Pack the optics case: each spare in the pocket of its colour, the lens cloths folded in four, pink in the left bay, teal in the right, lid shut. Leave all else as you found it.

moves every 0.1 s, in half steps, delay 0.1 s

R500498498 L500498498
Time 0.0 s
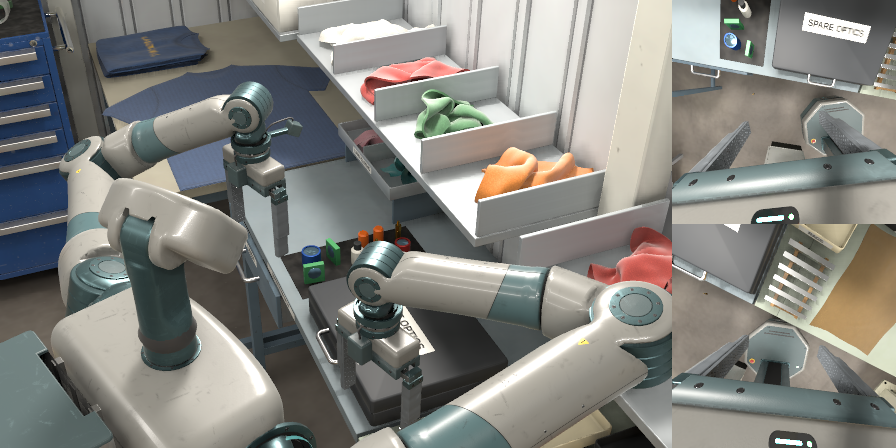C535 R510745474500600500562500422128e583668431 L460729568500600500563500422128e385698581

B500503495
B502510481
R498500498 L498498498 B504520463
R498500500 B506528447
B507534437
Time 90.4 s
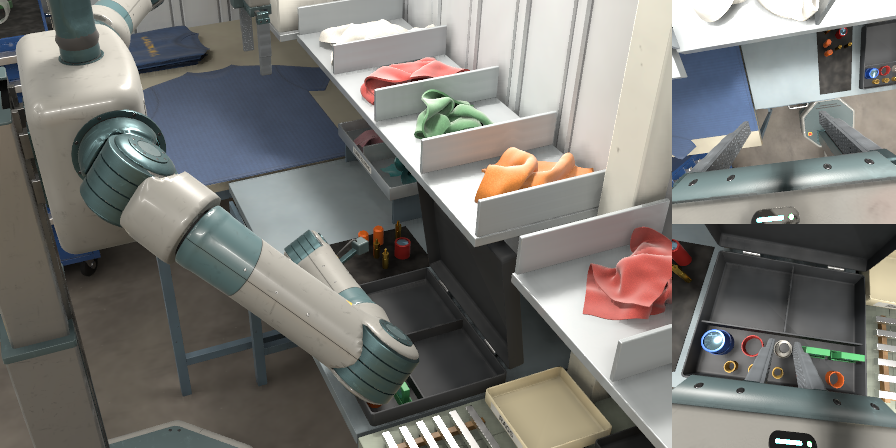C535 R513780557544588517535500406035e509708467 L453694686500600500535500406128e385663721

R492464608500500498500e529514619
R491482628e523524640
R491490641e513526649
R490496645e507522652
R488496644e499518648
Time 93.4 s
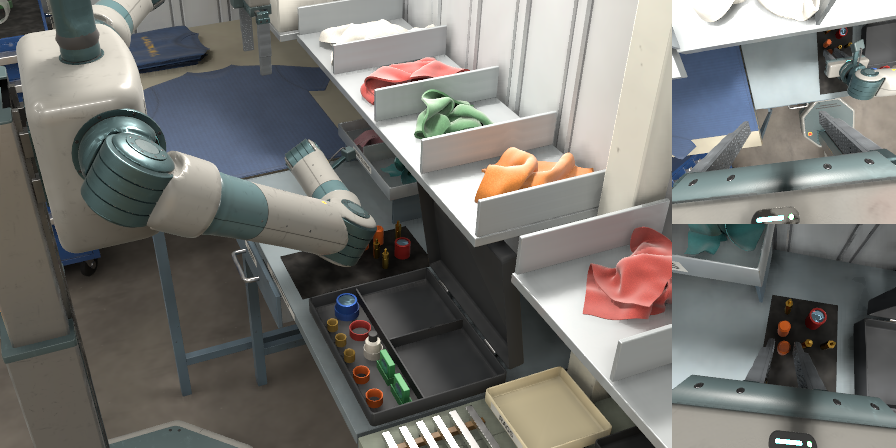C535 R511787645547587518535500406035e497716551 L453694686500600500535500406128e386663721

hold
hold
hold
R498498498500500500495
hold
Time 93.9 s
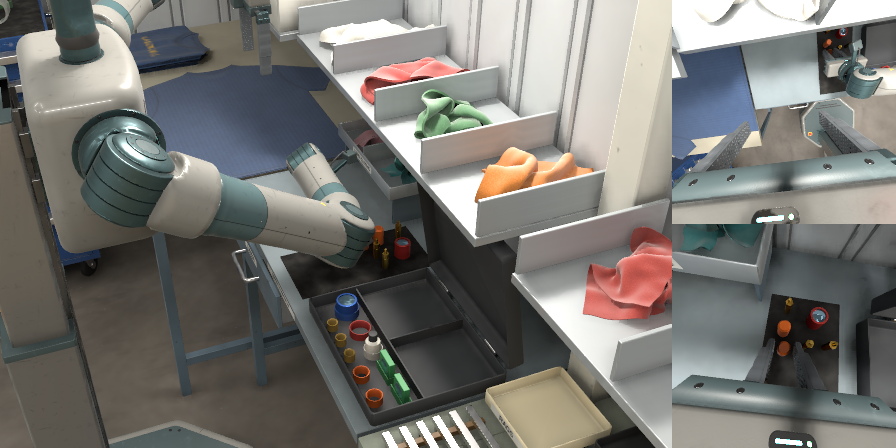C535 R512788645547586518535500406030e497716551 L453694686500600500535500406128e386663721

R498498498500500500495
hold
R498498498500500500495
hold
hold
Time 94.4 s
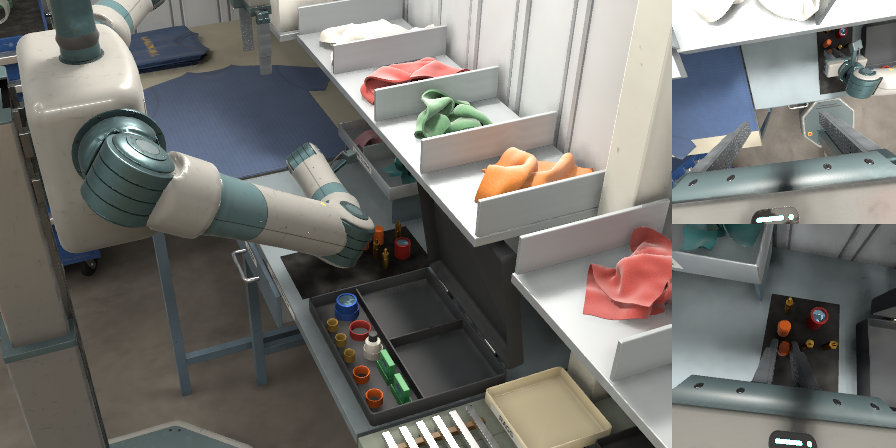C535 R512788645547587518535500406023e497716551 L453694686500600500535500406128e386663721

hold
R498488498500500500495
R498474498
R495454495e516478501
R488436488e523474498
R479424472e529474487
R470422454e531480473
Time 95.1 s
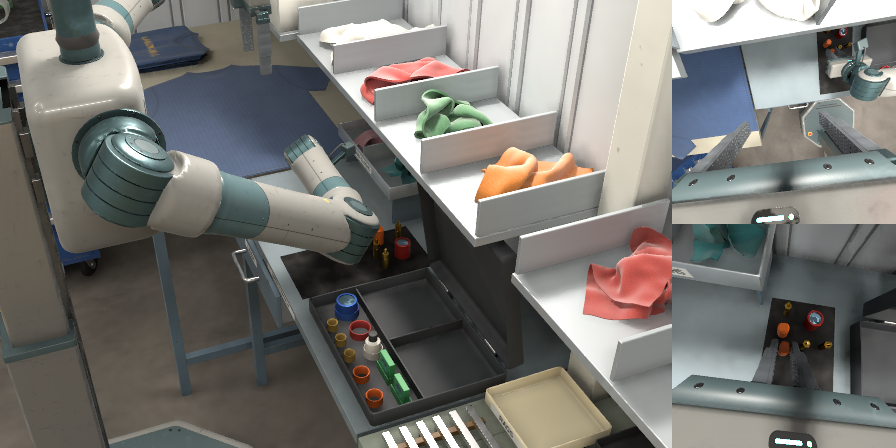C535 R510780644547586518535500406023e500713550 L453694686500600500535500406128e386663721

R473436424e536490448
R483458395e541500422
R495478373e543506400
R501490362e541508388
R504496358e536508381
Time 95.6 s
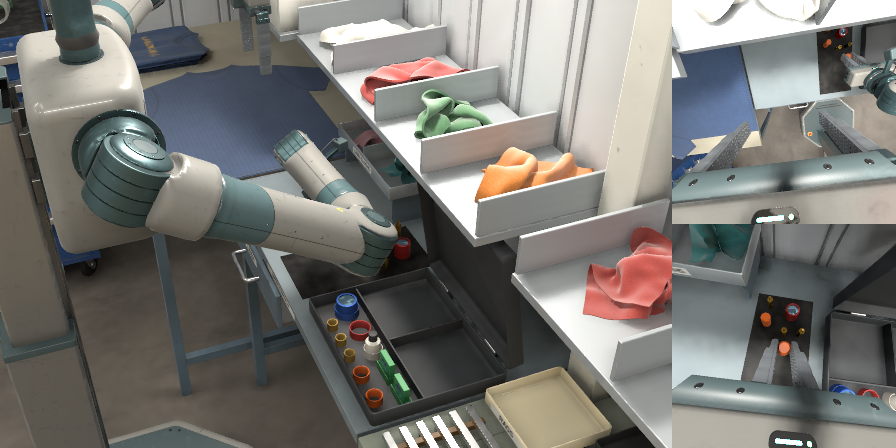C535 R507772626547586518535501406023e508713535 L453694686500600500535500406128e386663722

R506498359e531506377
R506500357e527504375
R506500357e521500372
R506500357e518496369
R507500359e512492368
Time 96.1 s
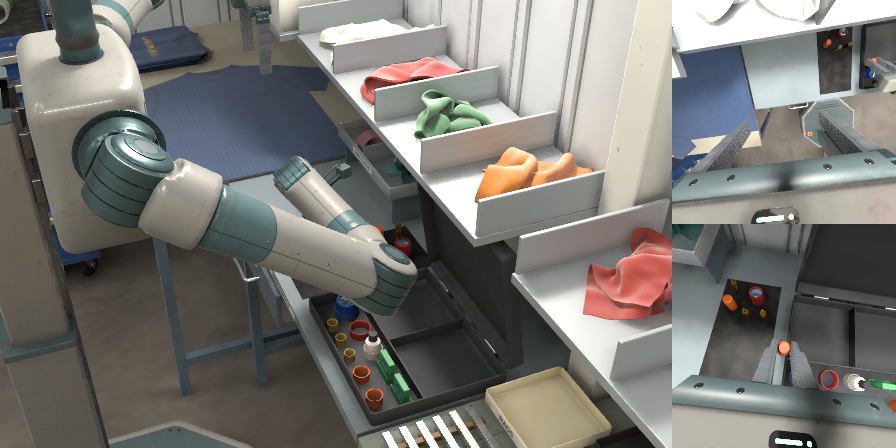C535 R508772599547586518535500406023e513713510 L453694686500600500535500406128e386663722

R507500361e508488367
R507500361e502484364
R505500361e497480361
R506500359e489476358
R504500358e484470355
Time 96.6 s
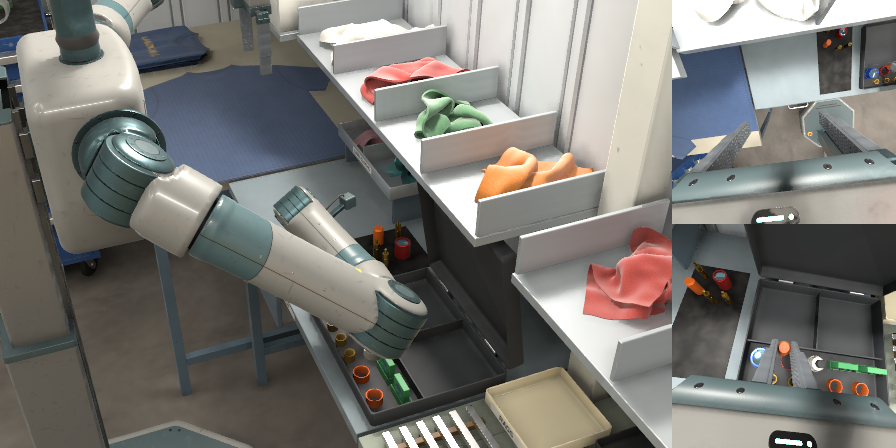C535 R510772573547586518535500406023e513710484 L453694686500600500535500406128e385663722

R506498359e476464353
R506498359e470456352
R506498359e460450350
R506498359e452444349
R506500359e442438351
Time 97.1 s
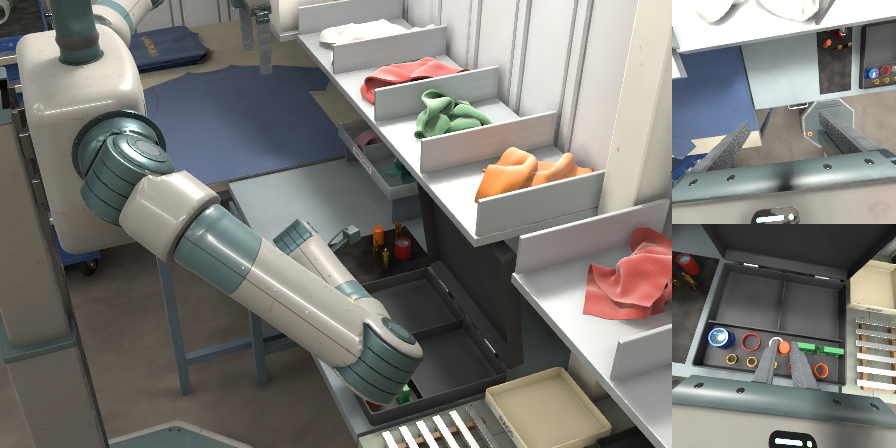C535 R511772546547587518535500406023e507702455 L453694686500600500535500406128e385663722

R506508367e438438363
R504518381e436446381
R504532413e452468420
R501544447e467492457
R500546476e484508487
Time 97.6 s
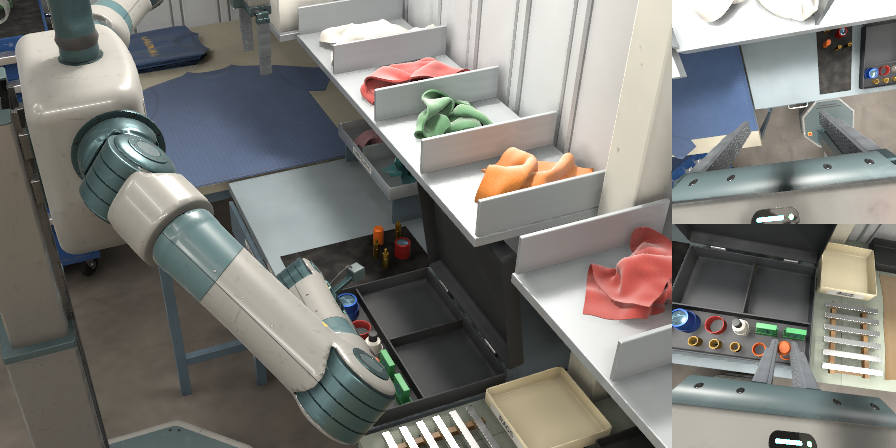C535 R512776525547587518535500406023e496694434 L453694685500600500535500406128e385663722

R501540492
R498526498
hold
hold
R498500498
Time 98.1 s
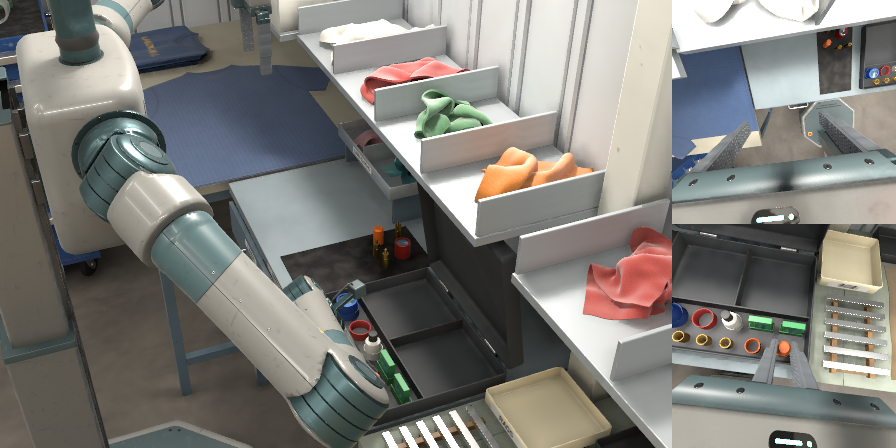C535 R512781524547587518535500406023e495696434 L453694685500600500535500406128e386663722

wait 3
R500502500
R500506500
R500512500
R500518500
R500522500
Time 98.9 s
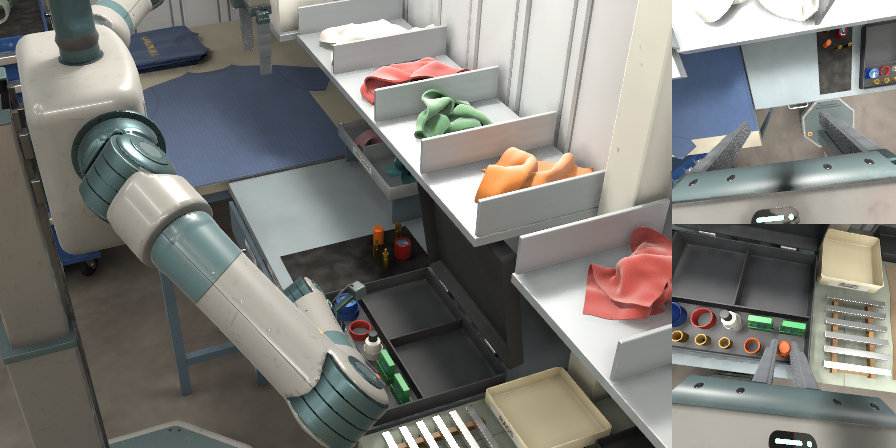C535 R512783525547587517535500406023e495697434 L453694685500600500535500406128e386663722

R498524500
R498522500
R498518498
hold
hold
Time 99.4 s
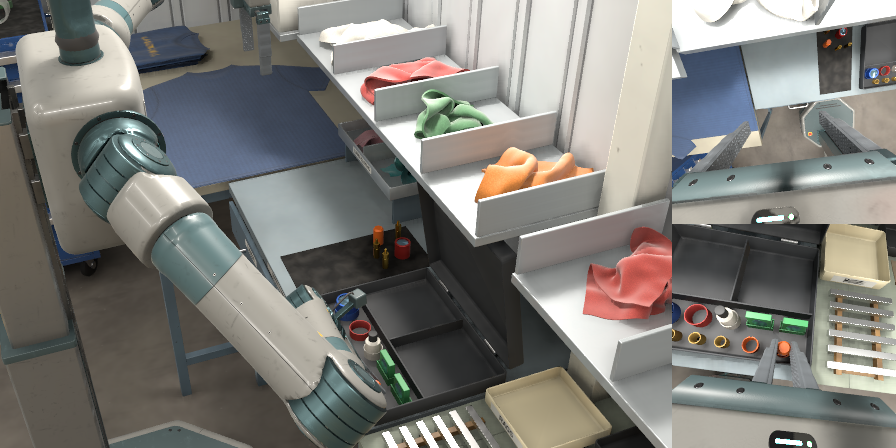C535 R513787525547587517535500406023e495699435 L453694685500600500535500406128e386663722

hold
hold
hold
hold
R498500500500500500514
R498500500500500500511
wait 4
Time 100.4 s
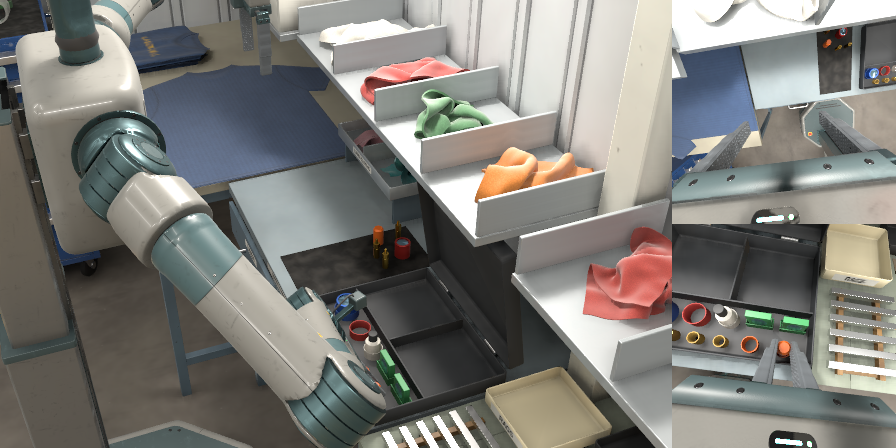C535 R512788525547587517535500406034e495699435 L453694685500600500535500406128e386663722

hold
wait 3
R498486498500500500492
R500470500
R500448500
R499434506e513472496
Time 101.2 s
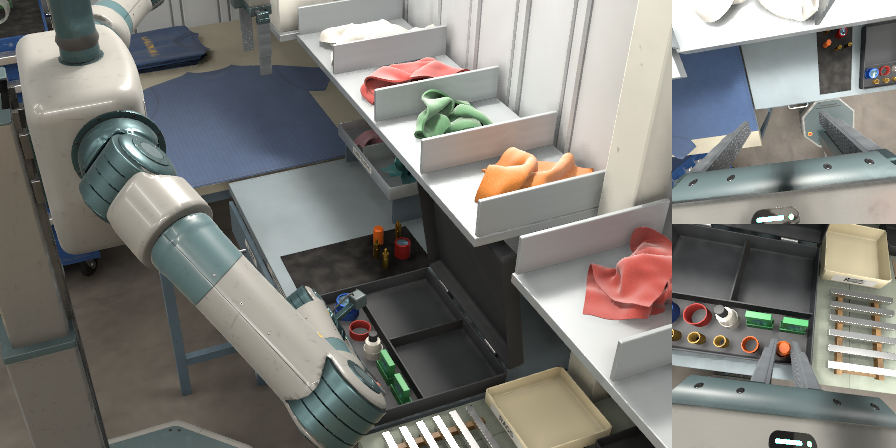C535 R512785525547587517535500406026e495697434 L453694685500600500535500406128e386663722

R501432529e527482519
R501440559e543502553
R503460592e557526590
R503478616e564544617
R505490629e561552633
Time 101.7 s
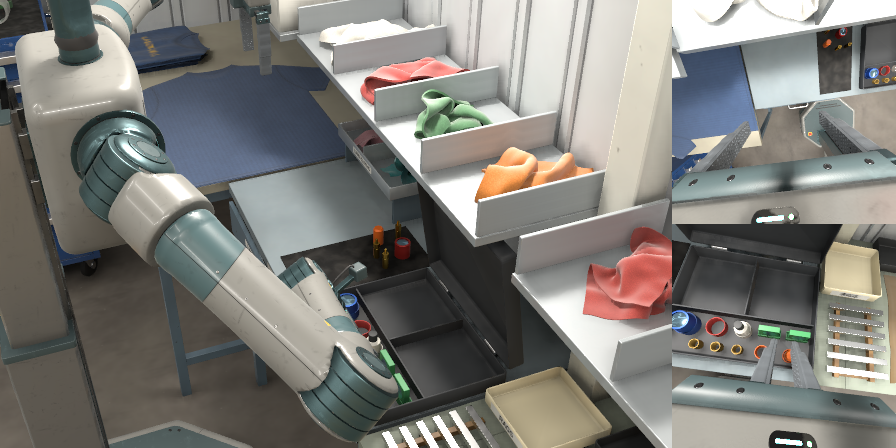C535 R513775534547587518535500406026e502698444 L453694685500600500535500406128e386663721

R504494633e556550640
R504496633e549544643
R504498633e541538642
R504498635e533534642
R504496635e527528641
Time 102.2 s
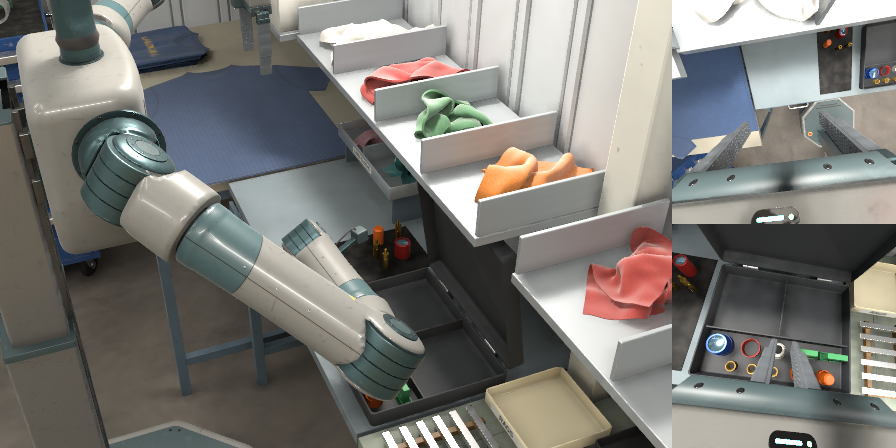C535 R514774559547587517535500406026e512707471 L453694686500600500535500406128e386663722

R502498635502500498500e519524640
R504496633e514518637
R504496635e508514634
R506496635e502510633
R504498633e498506632
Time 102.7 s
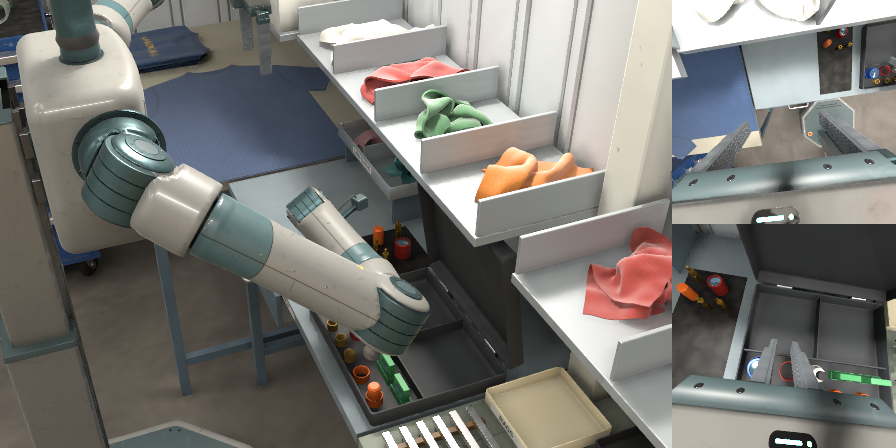C535 R516774585547586517534500406026e515711498 L453694686500600500535500406128e385663722

R504498633
R504498633
R505500631
R508508623e477500614
R513518608e476500599
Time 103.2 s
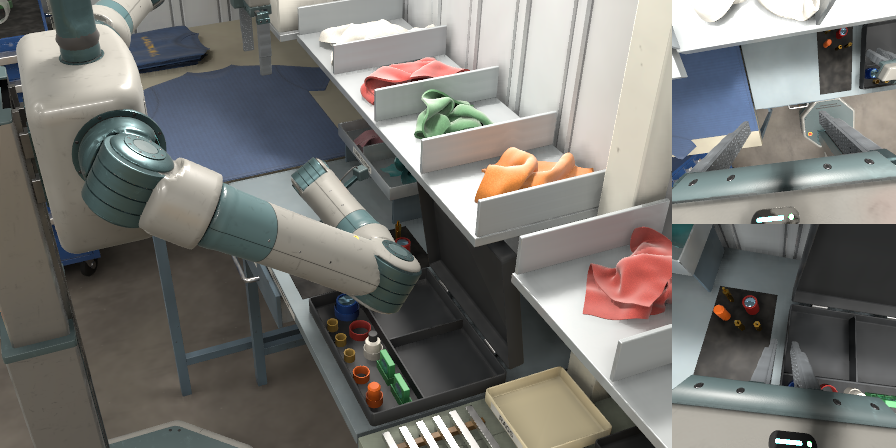C535 R517775611547586517534500406026e512712522 L453694686500600500535500406128e386663722

R516526580e478502573
R515530552
R511522526
hold
hold
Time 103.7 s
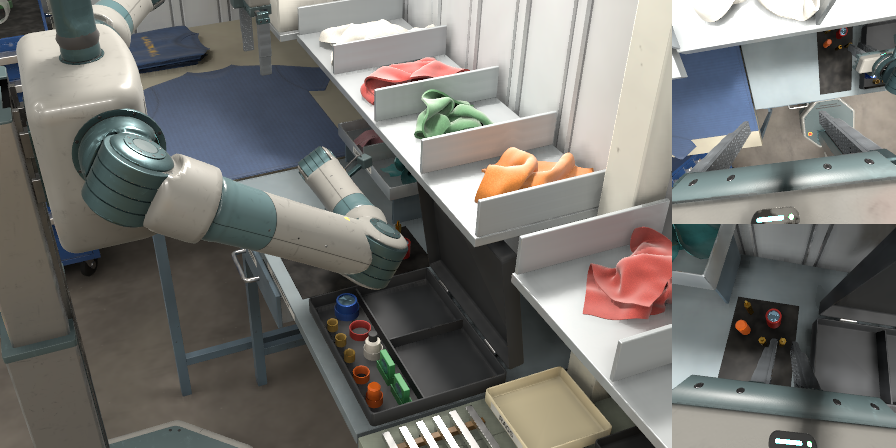C535 R520779625547586517534500406026e509712531 L453694686500600500535500406128e386663722

hold
R498498498500500500500
hold
R498500498
R502504498
R506510499
R512518502
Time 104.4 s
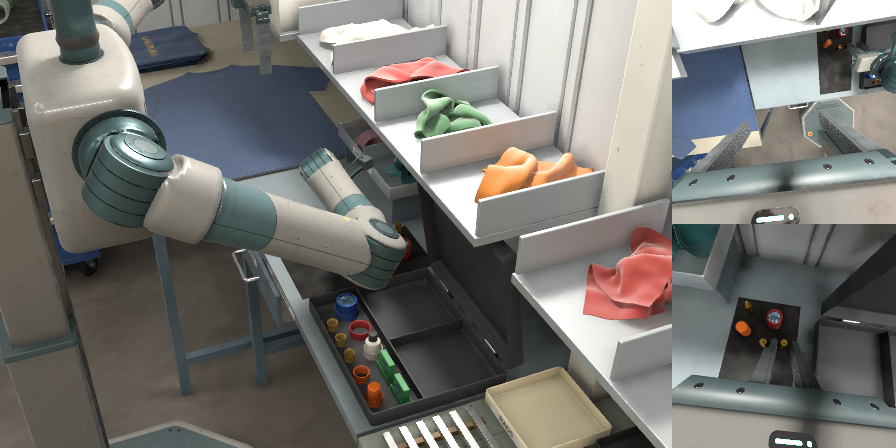C535 R520780625547586517534500406026e509713531 L453694686500600500535500406128e386663721

R516526503
R516532503
R514534503
R510528502
R506522501
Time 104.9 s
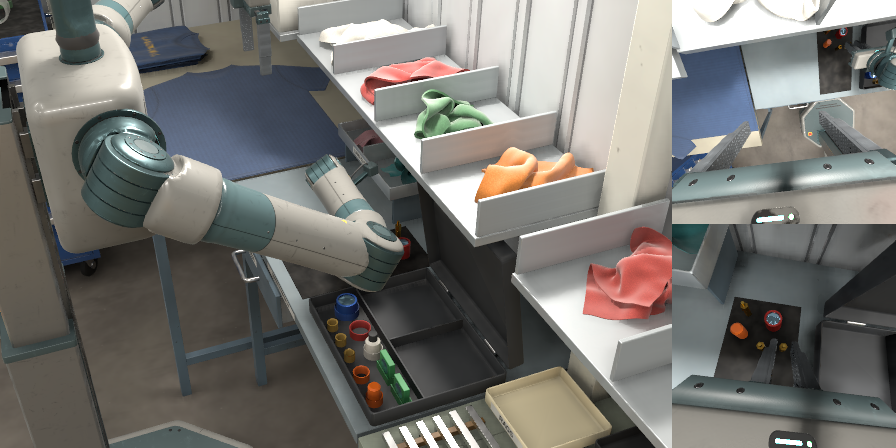C535 R523786626547586517534500406026e507715532 L453694686500600500535500406128e386663721

hold
R500506498
hold
hold
hold
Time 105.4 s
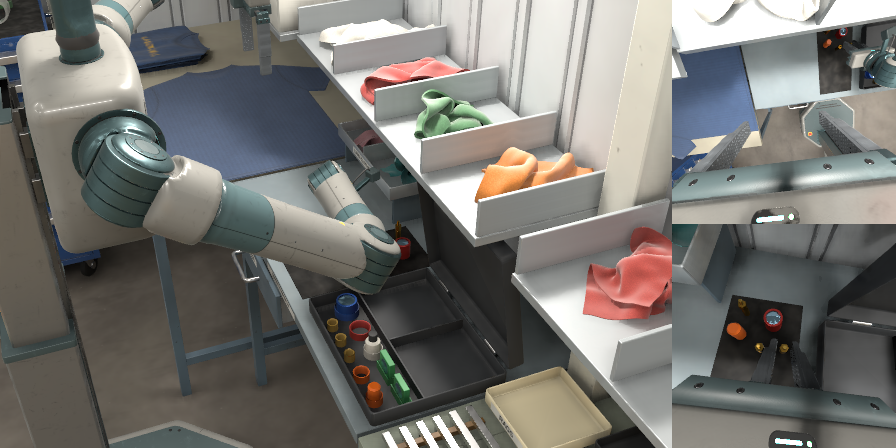C535 R524788626547586517534500406026e507716532 L453694686500600500535500406128e386663721

R500498498
R500498498500500500495
hold
R498498498500500500495
hold
R498498498500500500495
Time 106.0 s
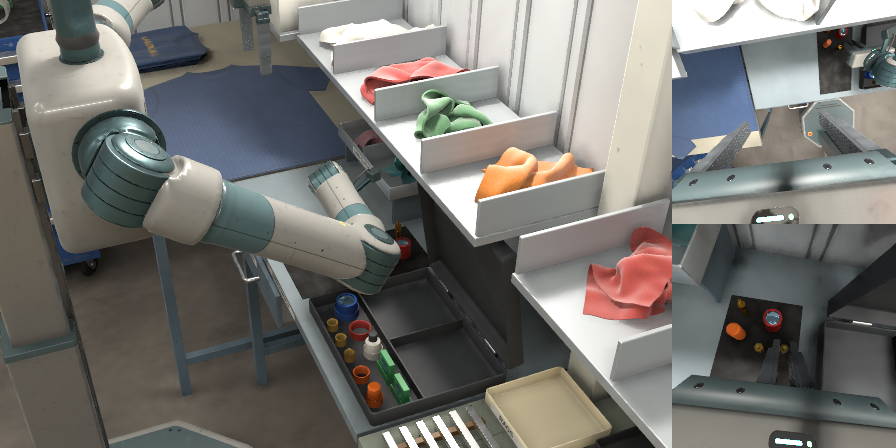C535 R524788626547586517534500406016e507716532 L453694686500600500535500406128e386663721

hold
R498498498500500500495
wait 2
R498488498
R496476497e510486502
R491456494e514478499
R482440489e519474495
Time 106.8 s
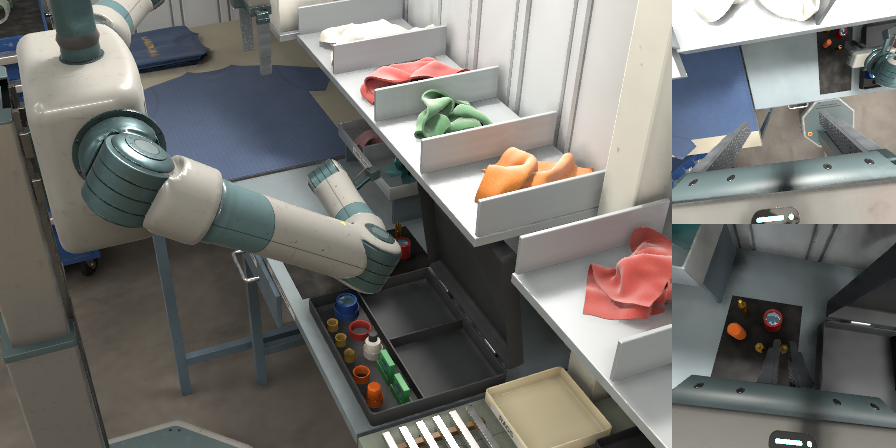C535 R523786626547586517534500406014e508714532 L453694686500600500535500406128e386663721

R465430477e518478489
R452428463e518482479
R446438437e517490460
R449452411e519496438
R457472389e517504416
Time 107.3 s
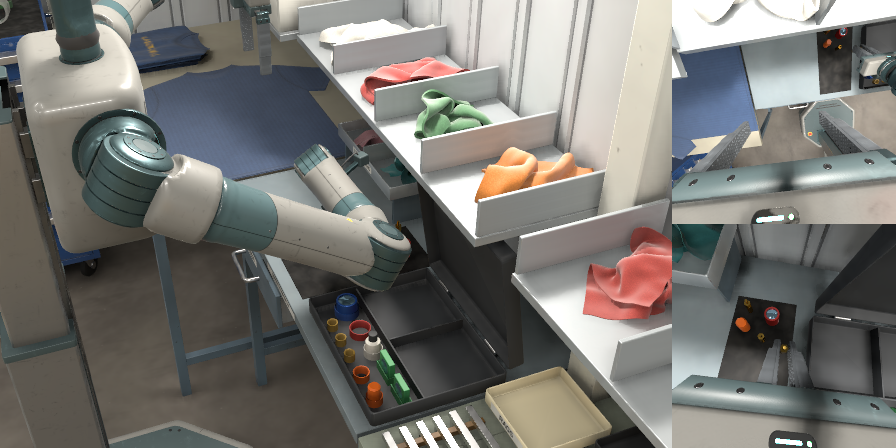C535 R515774619547586518535500406014e511711526 L453694686500600500535500406128e386663722

R464486373e516506399
R470492366e514506391
R472494363e511504386
R470496362e505504383
R471498360e502502380
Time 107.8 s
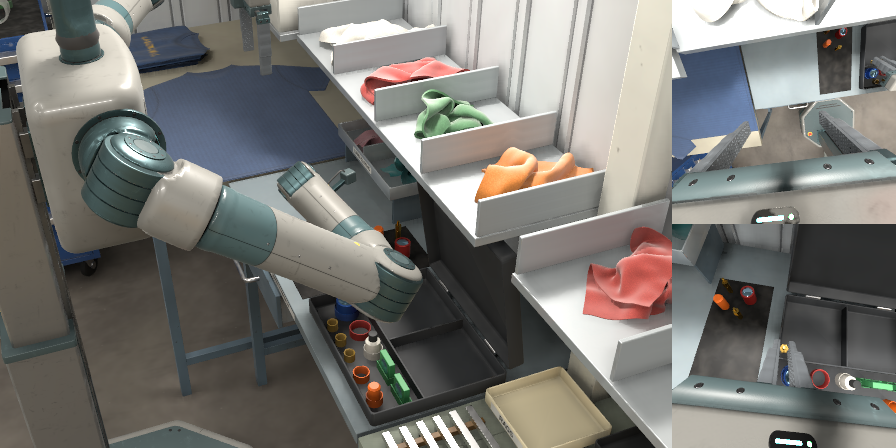C535 R509772594547586518535501406014e514712506 L453694686500600500535500406128e386663721

R472500363e496500379
R472502363e492496377
R474502363e488490374
R475504361e481488369
R475508369e476486374
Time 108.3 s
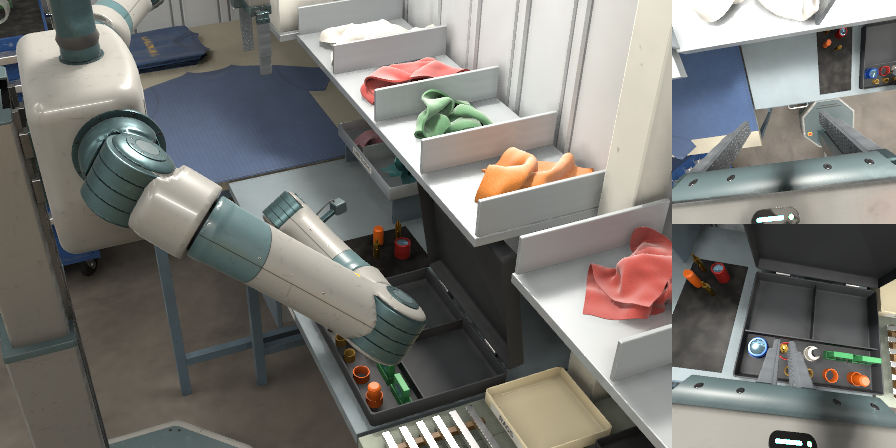C535 R504772568547586518535500406014e512711482 L453694686500600500535500406128e385663722

R478518384e472488385
R483534418e473498416
R489546451e475510447
R494546477e482512474
R498540491e488512490
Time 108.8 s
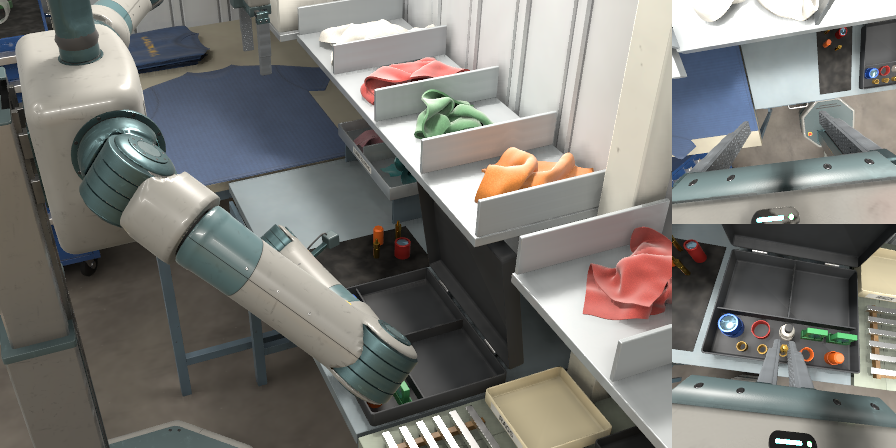C535 R501778553547586517534500406014e507712466 L453694685500600500535500406128e385663721

R499524496e495506495
hold
hold
R498500498
hold
hold
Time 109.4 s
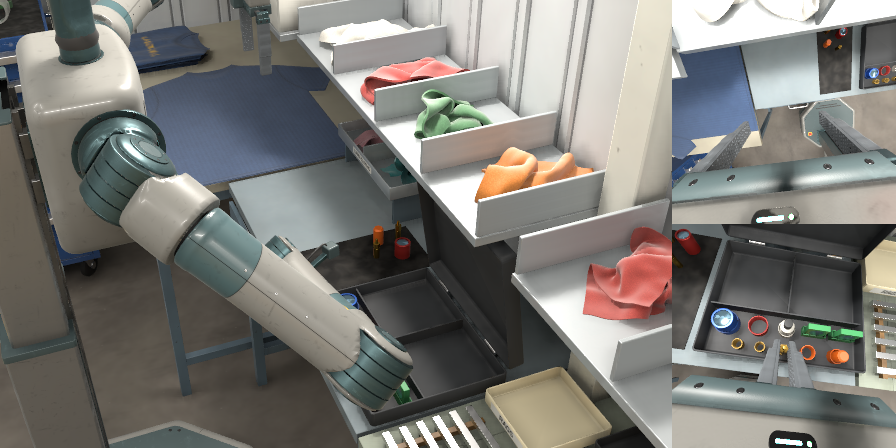C535 R501782553547587517534500406014e506713465 L453694686500600500535500406128e385663722

hold
R500502500
R500506500
R500512500
R500518500
R500522500
R500524500
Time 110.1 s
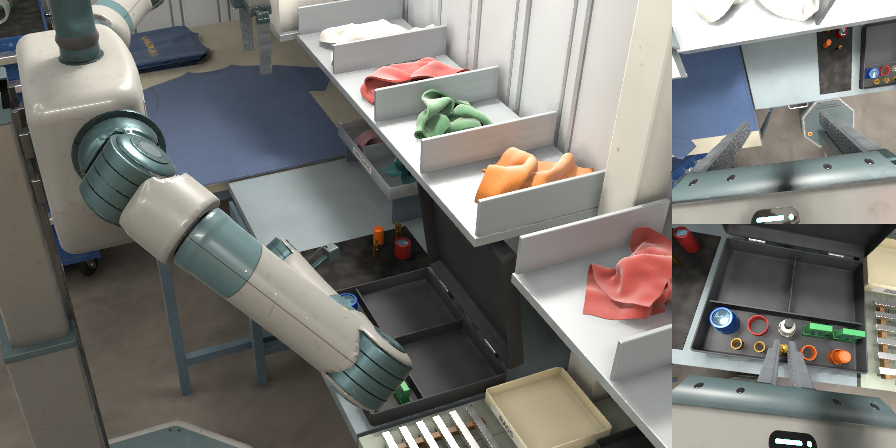C535 R501784553547587517534500406014e505714466 L453694686500600500535500406128e385663722

R500522498
R498516498
R498510498
hold
hold
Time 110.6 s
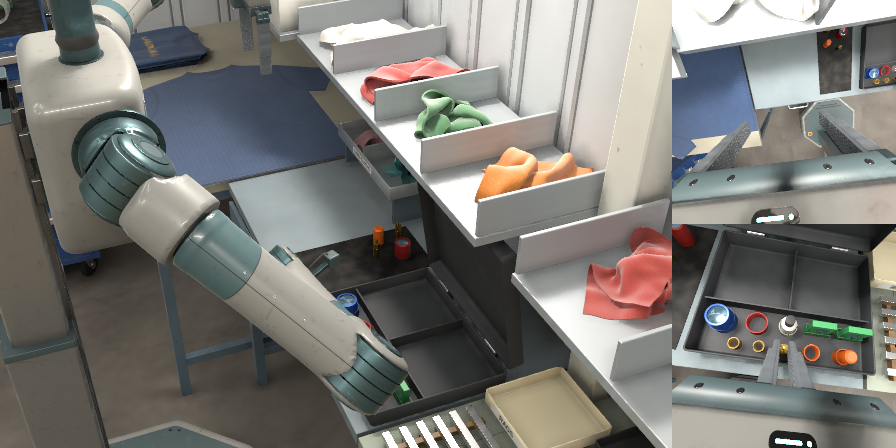C535 R502787553547587517534500406014e504715465 L453694686500600500535500406128e385663722

hold
hold
R498498498502500500515
R498498498502500500510
hold
R498498498500500500500
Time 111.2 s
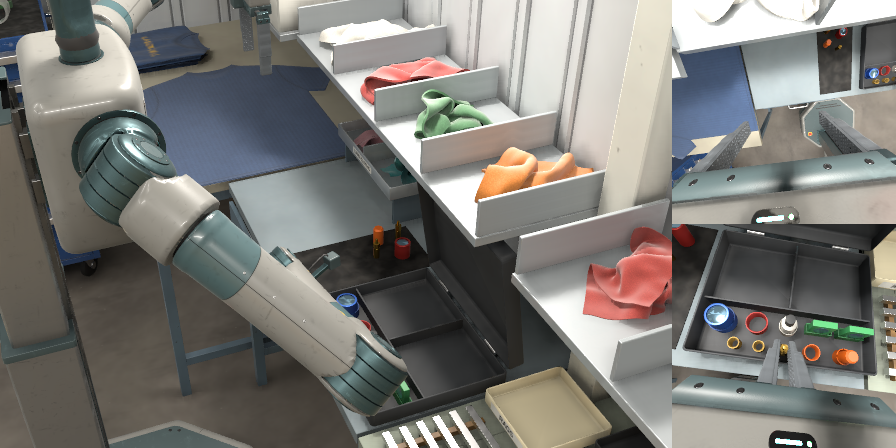C535 R502788553547586518534501406023e504715465 L453694686500600500535500406128e385663722

hold
hold
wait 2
R500486500
R500470500500500500504e511486504
R500448500e517478507
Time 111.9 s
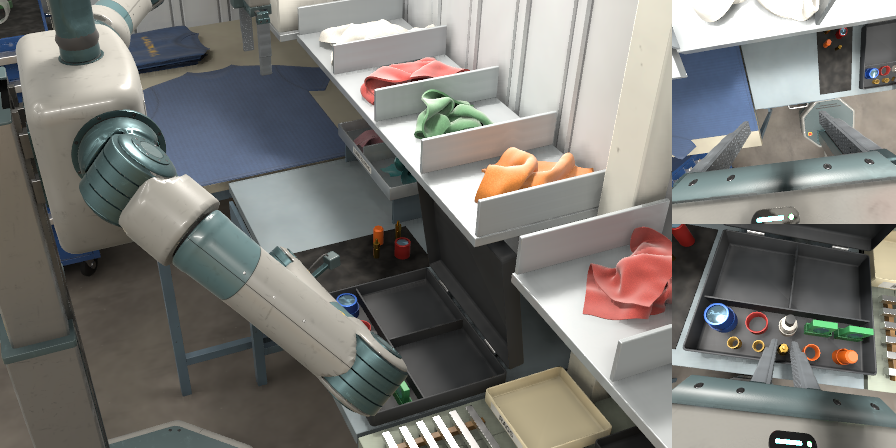C535 R502787553547587518534500406026e505714465 L453694686500600500535500406128e385663722

R499434506e524474513
R502432531500500500497e529482540
R507442562e533490573
R513460596e532504603
R517478617e528510623
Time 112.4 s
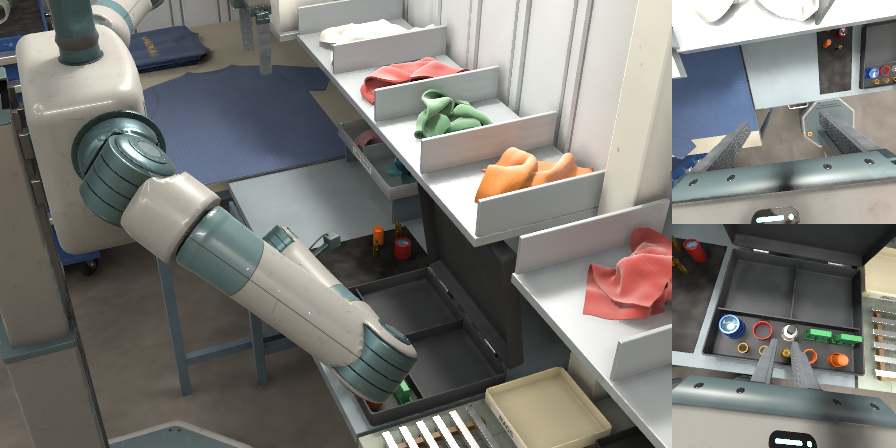C535 R502776558547587518535501406025e510712474 L453694685500600500535500406128e386663721

R519490630e521512630
R520494634e514510633
R518496635e509508630
R518496635e505504627
R518496635e499502626
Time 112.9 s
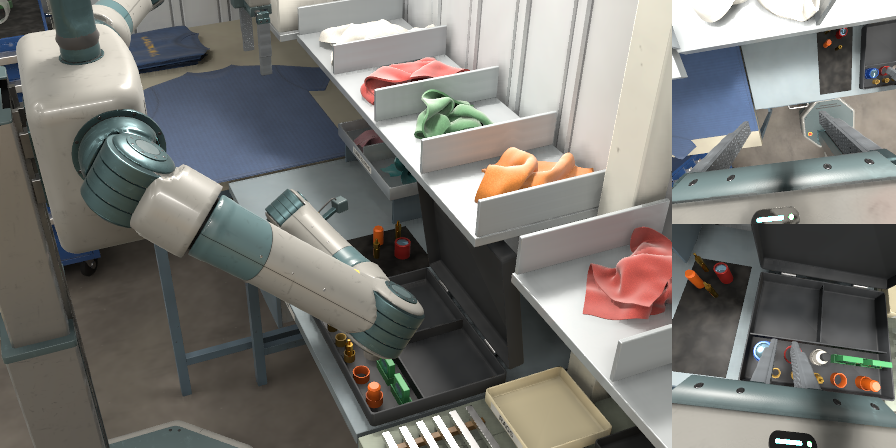C535 R506774583547587517534500406025e513714499 L453694686500600500535500406128e386663722

R518496635e496498623
R518498635e490496622
R516498635e484494621
R518498635e480490620
R518498635e474490619
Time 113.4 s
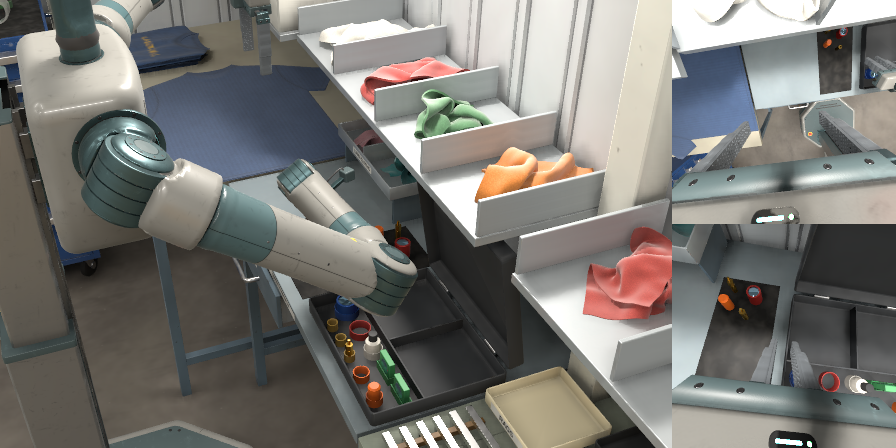C535 R510774610547587517534500406025e511713523 L453694686500600500535500406128e386663722

R519508628e472490611
R518518613
R517526584
R514528555
R509522526
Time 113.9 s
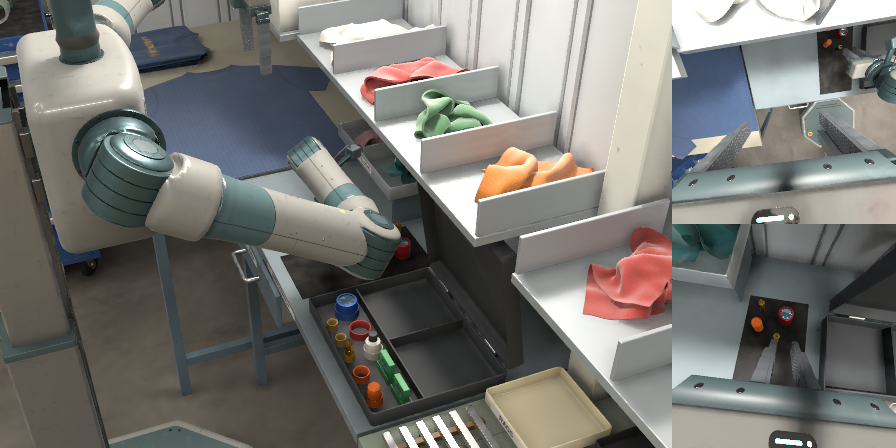C535 R514777632547587517534500406025e506712540 L453694686500600500535500406128e386663721

hold
hold
hold
hold
R502504500
